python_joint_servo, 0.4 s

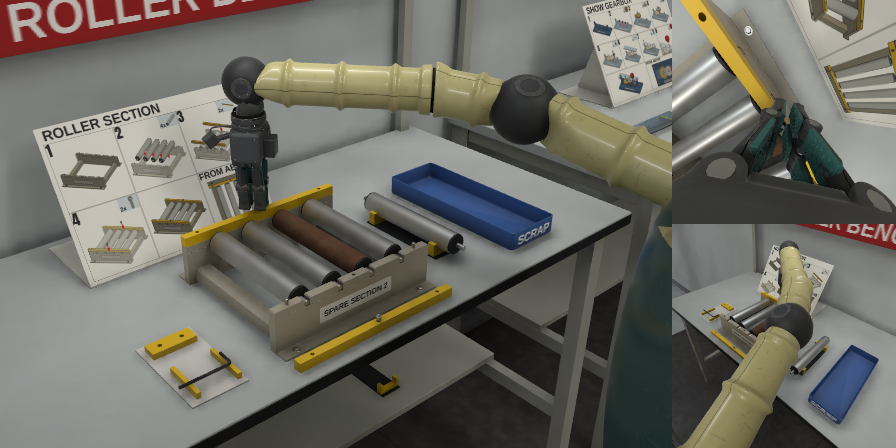R joints 106 -20 76 37 -66 -91 2, 827 371 119, 0 0 -100, 80 -59 0, 9. Torso joints 505. Camera -442 853 783, 78 -41 -47, -46 -89 -1
arm.servo_j([1.855, -0.358, 1.329, 0.644, -1.145, -1.585, 0.038])
arm.gripper.move(0.009)
torso.move(0.505)

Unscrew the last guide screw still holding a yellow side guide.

arm.servo_j([1.842, -0.337, 1.389, 0.697, -1.203, -1.594, -0.777])
arm.gripper.move(0.000)
torso.move(0.504)
